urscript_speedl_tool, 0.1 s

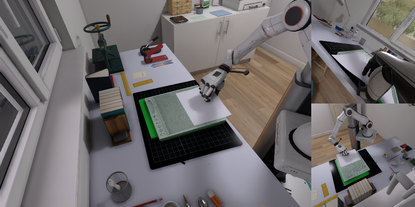R 264 705 741, -23 94 -26, -75 -34 -56, 4, tips 24 47 155, 25 83 157, 9 62 106, -14 57 94, -31 56 85. Camera 731, -5 68 73, 100 8 0

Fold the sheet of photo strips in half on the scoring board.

speedl(in_tool([0.009, 0.047, -0.043, 0.00, 0.00, 0.00]), a=5)
rq_move(255)
set_thumb([0.000, 0.013, 0.000])
set_index([0.003, -0.024, 0.001])
set_middle([0.000, 0.000, 0.000])
set_ring([0.000, 0.000, 0.000])
set_little([0.000, 0.000, 0.000])
